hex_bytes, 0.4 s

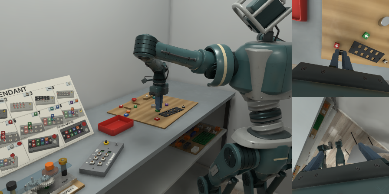R 662 344 1420, 0 100 0, 98 0 18, 110. L 69 470 1208, 0 100 0, 60 0 80, 12. Base. Camera 549, 0 33 95, 100 0 0

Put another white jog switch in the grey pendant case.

80080080080080080000078936380C7FE7F16DFFFF800800800
